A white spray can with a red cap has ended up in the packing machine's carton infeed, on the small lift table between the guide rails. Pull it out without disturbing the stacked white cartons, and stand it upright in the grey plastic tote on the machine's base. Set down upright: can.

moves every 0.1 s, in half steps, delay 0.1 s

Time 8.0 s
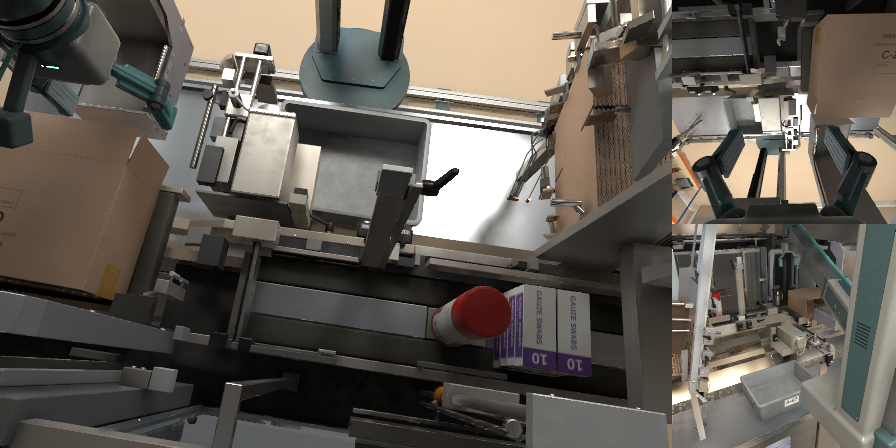C571 R441602315500600500401500514096e449554337

hold
R519504502
R546510506498500500500
R582516510494500501500
R608520515492500502500
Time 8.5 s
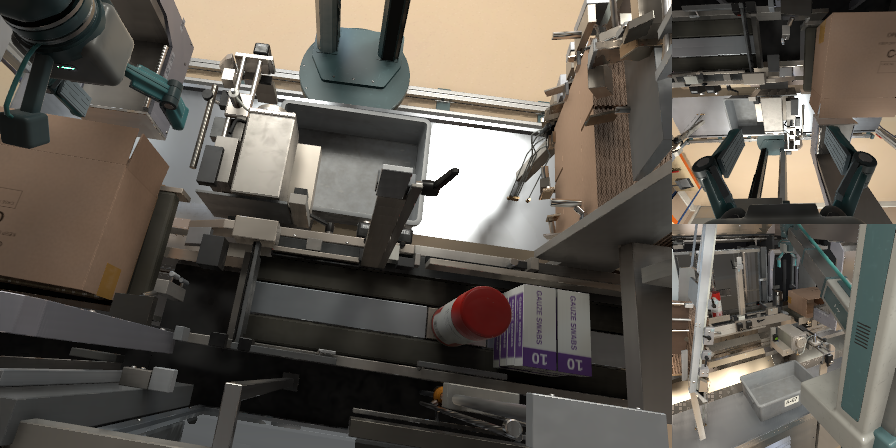C571 R447603316500600499401500514096e455555339

R622522516492500500500
R626522513492500500500
R627524511492500500500
R629526508492500502500
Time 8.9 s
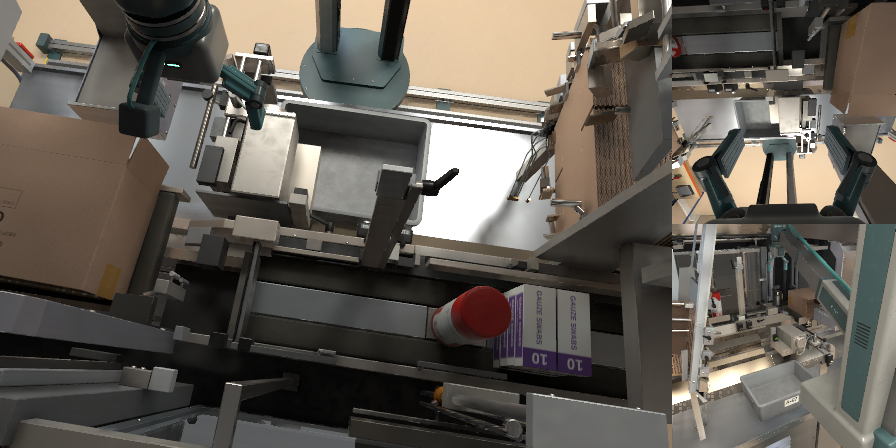C571 R469607318499600494401500514096e475559344

R628528506492500500500
R628528504492500500500
R628526502492500500500
R629526500492500500500
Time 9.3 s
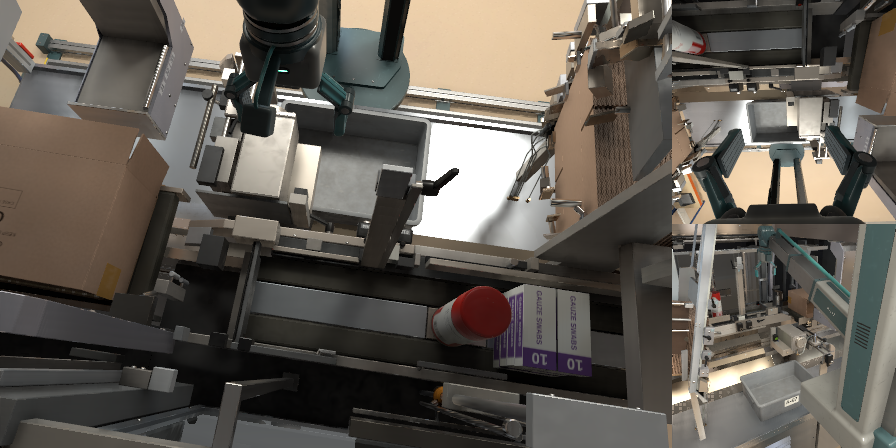C571 R492612319498599489401500514096e495564348

R628528494492500500500
R626530488492500500500
R625532480
R623532475494500501500
